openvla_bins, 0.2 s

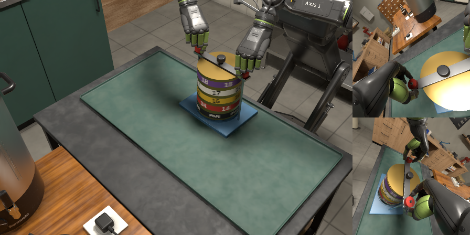R 76 -233 1184, 4 71 71, 35 65 -67, 14, tips 15 27 125, 15 68 126, 7 44 74, -10 40 66, -21 39 60. L 206 -141 1084, 4 71 70, 60 -58 55, 17, tips 16 -25 124, 15 -70 125, 7 -44 74, -10 -40 66, -21 -39 60. Camera 899, -3 -71 -70

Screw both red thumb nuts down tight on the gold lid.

128 128 128 130 169 168 0 130 146 121 132 109 119 128 128 126 128 128 126 128 128 125 128 129 128 131 169 169 0 129 114 124 130 143 123 128 128 126 128 128 126 128 128 127
